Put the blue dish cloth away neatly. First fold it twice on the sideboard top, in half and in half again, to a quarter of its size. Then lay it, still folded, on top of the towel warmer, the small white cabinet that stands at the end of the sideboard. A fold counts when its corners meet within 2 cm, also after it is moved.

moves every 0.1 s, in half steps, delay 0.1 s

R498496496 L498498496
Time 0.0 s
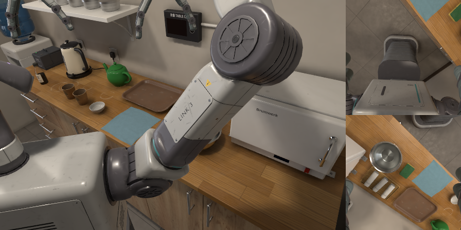C539 R490547402500600500401500486126t500425646i512574647m488574647e526533327 L403542409500600500599500514126t500575645i512426647m488426647e341529354

hold
R498498496500498502500
R499500494500494504500
R501502492501490508500
R501504492501486512500e516514496
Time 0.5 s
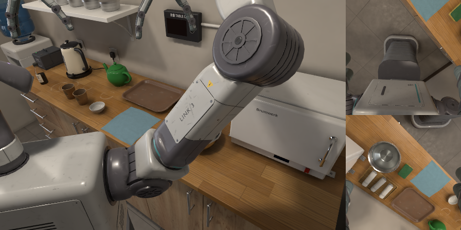C539 R490547402498600500401498483126t500425646i512574647m488574647e527534327 L403542409500600500599500514126t500575645i512426647m488426647e341529354

R501504490502482514500e519516494
R501506488504478516500e526522495
R499506488504474520500e532528496
R498508486507470523500e536532496
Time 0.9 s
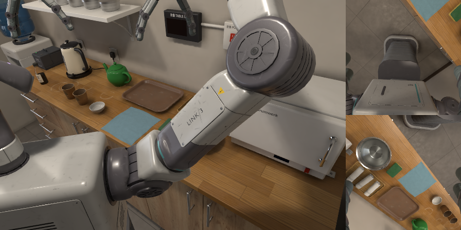C539 R490549400486599501406487469126t500425646i512574647m488574647e532538326 L403542409500600500599500514126t500575645i512426647m488426647e341529354

R496508484507466525500e538538496
R494508483509462527500e540544499
R492510481512458531500e542552501
R487508479514456535500e545556503
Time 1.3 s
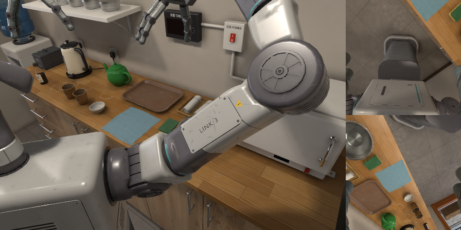C539 R489551397464593500425471441126t500425646i512574647m488574647e542549325 L403542409500600500599500514126t500575645i512426647m488426647e341529354

R483504476517452538500e545562507
R481502474521450538500e542564511
R476500471525446541500e542572517
R472496469528444545500e539578524
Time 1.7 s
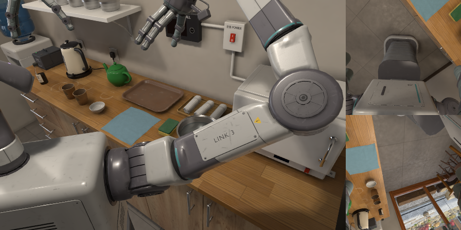C539 R485552392439579495463466414126t500425646i512574647m488574647e552563327 L403542409500600500599500514126t500575645i512426647m488426647e341529354

R470496467529444545500e534580530
R472498467529446545500e530584535
R477504473529452543500e525586541
R482518484524462533500e518584546
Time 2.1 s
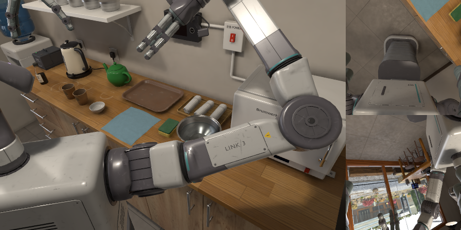C539 R479552386420558482509482402126t500425646i512574647m488574647e558581334 L403542409500600500599500514126t500575645i512426647m488426647e340528354

R481532496517470522500e510576551
R475540507512476515500e503564556
R467544512509478507500e497558559
R463548514508484499500e491546557
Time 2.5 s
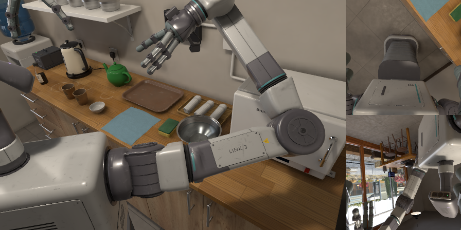C539 R474560387418550472530495405126t500425646i512574647m488574647e559595345 L403542409500600500599500514126t500575645i512426647m488426647e340529354

R462554523505490491500e489534558 Le504502503
R465554528504494485500e488520554
R464556533506494481500e485512556
R468548532508494483500e485502546
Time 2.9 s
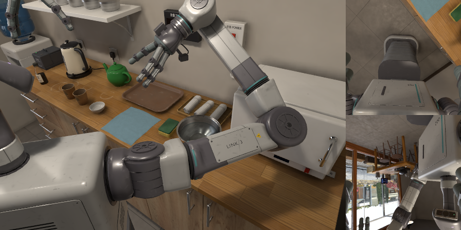C539 R467573393425558468536495407126t500425646i512574647m488574647e556600357 L403542409500600500599500514126t500575645i512426647m488426647e340529354

R471538528510492487500e486496538
R472532521515490488500e484490538
R472530519514488486500e484484536
R472530519514488486500e484478534
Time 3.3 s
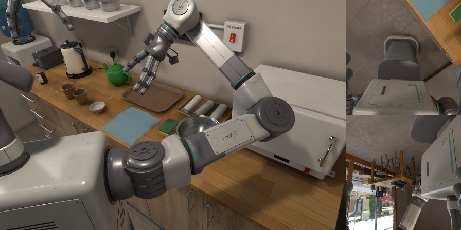C539 R461581399434568468543500410126t500425646i512574647m488574647e553598365 L403542409500600500599500514126t500575645i512426647m488426647e340528354

R472528521514488484500e484472532
R476528521516488482500e485472526
R478528519516488480500e485466524
R482528518514490480500e484468520
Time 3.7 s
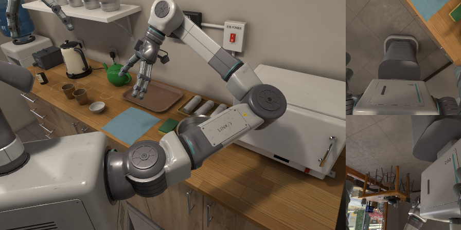C539 R457587404444578470550503414126t500425646i512574647m488574647e550594370 L403542409500600500599500514126t500575645i512426647m488426647e341529354

R486526518514490480500e482464516
R492524517516492480500e483462512
R496522521516492478500e483458510
R500520520514494478500e483458508
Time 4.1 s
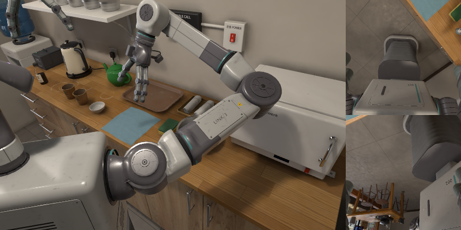C539 R455595409461589476558504418126t500425646i512574647m488574647e546584373 L403542409500600500599500514126t500575645i512426647m488426647e341529354

R504518520514496478500e486462504
R508514517514496478500e486462502
R512512517512496478500e486460500
R516510518510496481500e487462495
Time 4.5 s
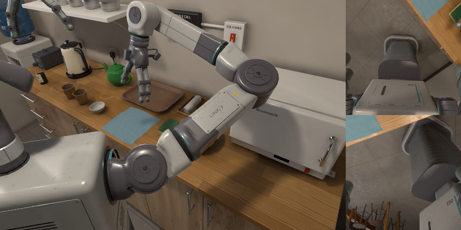C539 R458599414476596483561501421126t500425646i512574647m488574647e544575373 L403542409500600500599500514126t500575645i512426647m488426647e341528354

R518506518510498481500e489464493
R518506516510500483500e489468493
R518502514510500483500e491468491
R520502512508500485500e491474493
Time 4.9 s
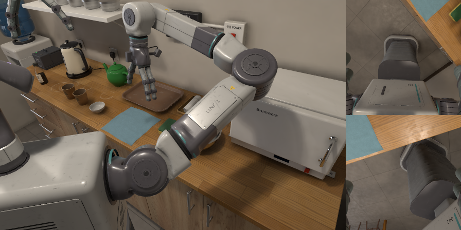C539 R462601418489599490562498421126t500425646i512574647m488574647e542568371 L403542409500600500599500514126t500575645i512426647m488426647e341528354

R522500512507500487500e493480493
R519498510505500487500e493478493
R517498506505500489500e493480493
R513496505505500491500e495484493
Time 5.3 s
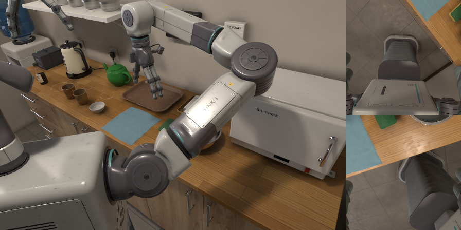C539 R467601421498600493561496421126t500425646i512574647m488574647e541565370 L403542409500600500599500514126t500575645i512426647m488426647e341529354

R510496503503500492500e496488497
R508496503503502494500e496492498
R504496502e498492496
R502498498e496496500
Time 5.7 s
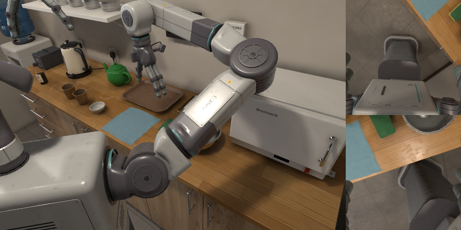C539 R470601422502600496560495420126t500425646i512574647m488574647e540562368 L403542409500600500599500514126t500575645i512426647m488426647e341529354

hold
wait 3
R498496496
R497494494
hold
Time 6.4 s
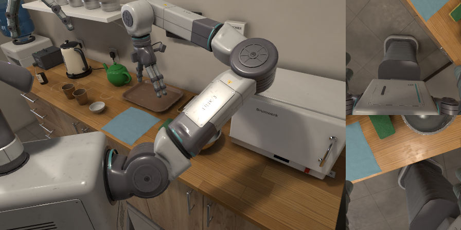C539 R470601422502600496560495420126t500425646i512574647m488574647e540562367 L403542409500600500599500514126t500575645i512426647m488426647e341529354

hold
R496498500500498498500 L496502500500496500500t500499500i500501500m500501500
R488508518500496498500t500506500i500494500m500494500e489506525 L493530513500476500500t500494500i500506500m500506500
R478518539500496500500t500512500i500489500m500489500e480508539 L489558527500456500500t500488500i500512500m500512500
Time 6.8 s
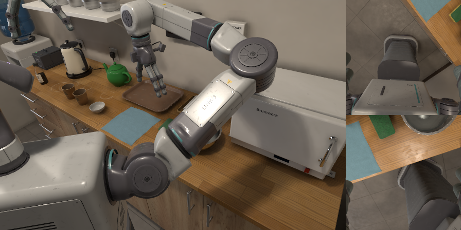C539 R469601423503600496561495421126t500425646i512574647m488574647e540561368 L403543410500600500598500518126t500574646i512427647m488427647e341529354

R476524549500494502500t500511500i500489500m500489500 L486572538500446500500t500488500i500512500m500512500
R476524549502494502500t500510499i500489499m500489499 L487574540500444500500t500490500i500511500m500511500
R475524547502494502500t500507500i500489500m500489500 L488574536502442500500t500493500i500511500m500511500
R475522545502494500500t500506500i500489500m500489500 L490572531502444500500t500495500i500511500m500511500e481520524
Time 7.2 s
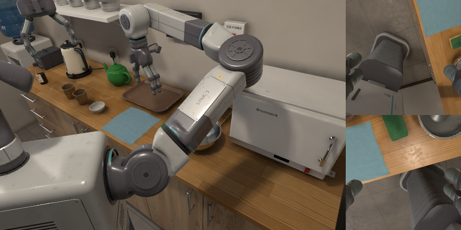C539 R464608435502600496565496424100t500440646i512557647m488557647e534562377 L400561420500600500580501560100t500560646i512443647m488443647e335531356

R475522545502494500500t500505500i500488500m500488500 L490572531502444500500t500495500i500511500m500511500e483522528
R475524545502494502500t500506500i500489500m500489500 L492572531500444498500t500494500i500511500m500511500e484528534
R475526547502494502500t500507500i500489500m500489500 L494574531500442498500t500493500i500511500m500511500e490526531
R476526549502494502500t500508500i500488500m500488500 L498576530500442500500t500492500i500512500m500512500e497522527
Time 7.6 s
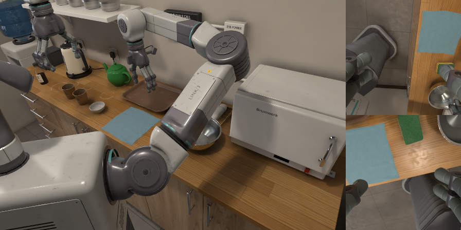C539 R459613445502600497568496427080t500447646i512544647m488544647e527562384 L399578427500600500549500587080t500553646i512456647m488456647e332536362

R477526547502494502500t500509500i500488500m500488500 L501576526500444500500t500491500i500512500m500512500e498526530
R477526545502494500500t500509500i500488500m500488500 L505576522502444500500t500491500i500512500m500512500e498528532
R475528547502494500500t500509500i500488500m500488500 L506576519502444500500t500491500i500512500m500512500e505522526
R475528547502494502500t500509500i500489500m500489500 L510576519500444500500t500491500i500511500m500511500e513518525
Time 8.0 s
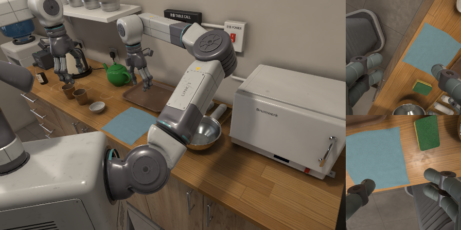C539 R454620457502600497572497430056t500457646i512531647m488531647e520563391 L400595433500600500508500600056t500543646i512470647m488470647e332540367

R475530547502494502500t500511500i500494500m500494500 L512580517500444500500t500489500i500506500m500506500e510530535
R475530547504492502500t500512500i500496500m500496500 L516580514500444500500t500488500i500504500m500504500e512532535
R475532547502492500500t500512500 L520584514500442500500t500487500
R477530547502494500500t500504499i500495499m500495499 L522578514502444500500t500496499i500505499m500505499
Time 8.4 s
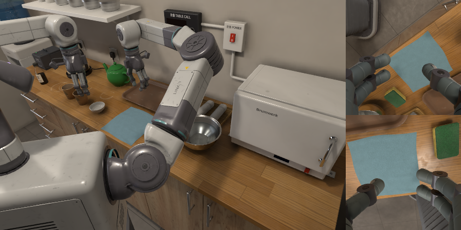C539 R450626466501600498575498434038t500469646i512524647m488524647e514565396 L403611437500600499472501596038t500531646i512476647m488476647e333544372

R475532547502494502500t500513496i500488497m500488497 L521580510502444500500t500487495i500512496m500512496e518534532
R475532547502494502500t500502500i500499500m500499500 L521582510502442500500t500496499i500502499m500502499e518540536
R475532547502494502500t500510498i500495499m500495499 L522582512500442500500t500498501i500497501m500497501e521546538
R477528543502494500500t500498501i500506501m500506501 L520574512500448498500t500503502e516546534
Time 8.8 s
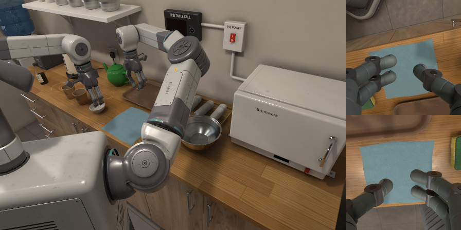C539 R445634477500600499578499437023t500477644i512518646m488518646e505570403 L408629440499600500435500576022t500521644i512483645m488483645e338550378

R485516526t500498501 L511546505502468498500i500496501m500496501e509532523
L502514498502488500500
hold
hold
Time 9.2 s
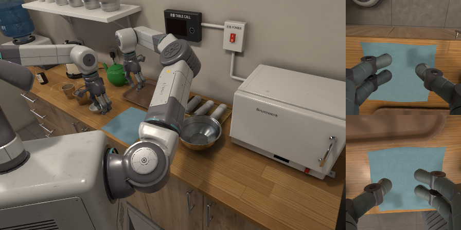C539 R442637482500600499579499439029t500476645i512522646m488522646e498573406 L411637441500600500421500561029t500524645i512478647m488478647e340555382

R500498496 L500496498
L498498500
R498500500
R498500500
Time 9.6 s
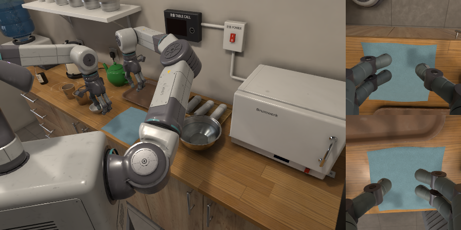C539 R443637482500600500579500439029t500476645i512522646m488522646e499573406 L411637441500600500421500561030t500524645i512477647m488477647e340555382

hold
hold
hold
R501532494 L506534503
R503570492 L515572508
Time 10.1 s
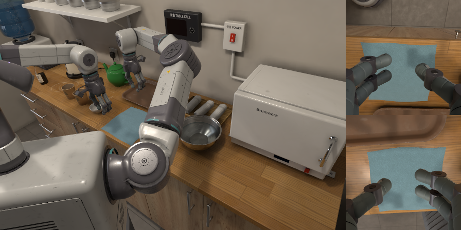C539 R443638483500600500579500439029t500476645i512522646m488522646e498574406 L411637441500600500421500561030t500524645i512477647m488477647e340555382

R507588491 L520588512e517568538
R505588491 L522586514
R503586490e501534508 L519586510
R503580490e499532506 L517582506
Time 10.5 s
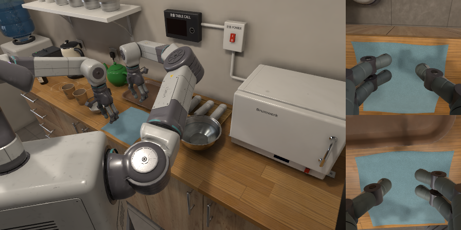C539 R444658481500600499579499439029t500476645i512522646m488522646e501582408 L416657444500600500421500561030t500524645i512477647m488477647e345569390

R503572492e495534509 L508576503e513564521
R499560494e495540509 L502560502e502558518
R498546496e495542509 L498546498
R498532498e495534507 L500532498
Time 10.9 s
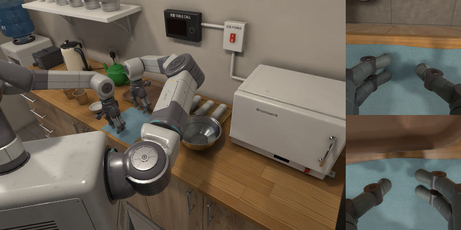C539 R444673480500600499579499439029t500476645i512522646m488522646e501589410 L417673446500600500421500561030t500524645i512477647m488477647e347579393

R500522498 L500524496
R500516496 L498518496
R502512496
Ri500501501m500501501
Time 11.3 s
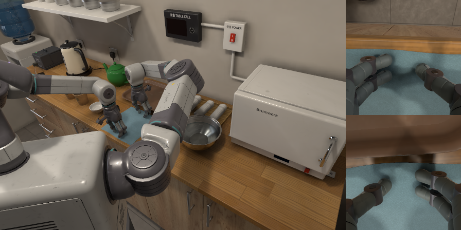C539 R444677480500600500579500439029t500476645i512522646m488522646e501591410 L418676446500600501421500561030t500524645i512478646m488478646e348581394

Li500499501
R500512496 Lm500499500
Rt500502500i500499501m500499501 Lt500498501i500501501m500501501
R500510496500500500500t500504501i500496501m500496501 L498508498t500496501i500503501m500504501
R500508496t500504500 L498504498t500496500
